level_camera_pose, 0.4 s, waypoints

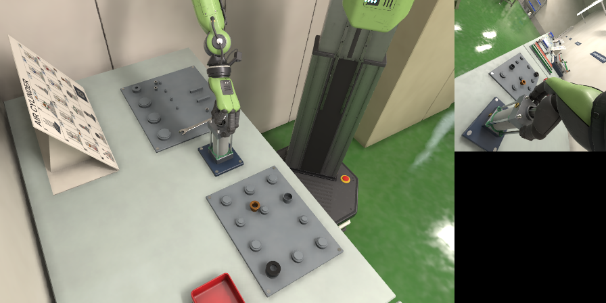R 5 740 710, -26 95 -16, 49 -1 -87, 48, tips 14 14 124, 24 77 125, 6 77 125, -10 43 56. Base. Camera 881, 2 77 64, 100 -3 0
R501685427474595484549499413048t500500500i500500500m500500500r500500500 B500500500

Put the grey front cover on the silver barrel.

R501686427474595483549498413069t501489500i500514500m500513500r500499507
